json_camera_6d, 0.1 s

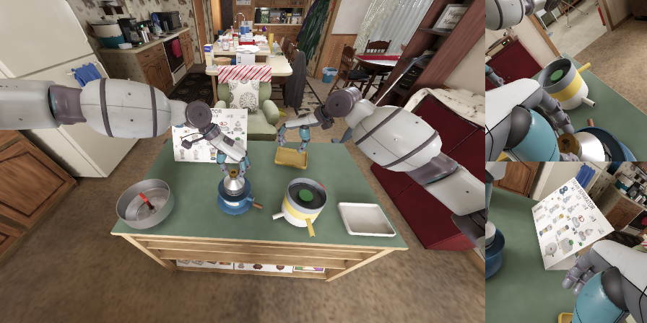R 210 -71 702, -1 71 71, -77 -46 45, 62, tips 21 17 153, 29 99 154, 6 99 154. L -36 42 635, 0 71 71, -99 -12 12, 26, tips 22 -33 153, 31 -81 155, 5 -78 154. Base. Head 0 45. Camera 1457, 0 -71 -71
{"right": {"position": [0.210, -0.071, 0.702], "rotation": [-0.643, 0.539, -0.544, -0.766, -0.457, 0.452], "gripper": 0.062, "thumb": [0.021, 0.017, 0.153], "index": [0.029, 0.099, 0.154], "middle": [0.006, 0.099, 0.154]}, "left": {"position": [-0.036, 0.042, 0.635], "rotation": [-0.168, 0.696, -0.698, -0.986, -0.120, 0.117], "gripper": 0.026, "thumb": [0.022, -0.033, 0.153], "index": [0.031, -0.081, 0.155], "middle": [0.005, -0.078, 0.154]}, "base": [0.000, 0.000, 0.000], "head": [0.002, 0.784]}

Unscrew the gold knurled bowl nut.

{"right": {"position": [0.211, -0.071, 0.701], "rotation": [-0.643, 0.540, -0.543, -0.766, -0.458, 0.452], "gripper": 0.062, "thumb": [0.021, 0.017, 0.153], "index": [0.029, 0.099, 0.154], "middle": [0.006, 0.099, 0.154]}, "left": {"position": [-0.036, 0.042, 0.633], "rotation": [0.002, 0.705, -0.709, -1.000, 0.001, -0.003], "gripper": 0.011, "thumb": [0.028, -0.069, 0.140], "index": [0.030, -0.057, 0.146], "middle": [0.006, -0.065, 0.149]}, "base": [0.000, 0.000, 0.000], "head": [0.002, 0.784]}
